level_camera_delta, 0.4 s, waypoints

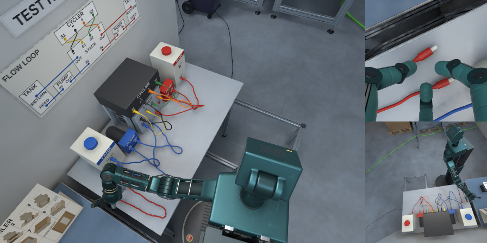R -423 1149 238, -23 97 8, -12 -11 99, 29, tips 0 -23 153, 19 11 152, -19 11 153. Base. Camera 2055, -6 86 50, 100 6 0

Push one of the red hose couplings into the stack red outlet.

R498506498500500495499i501500501m500500500 B500500500
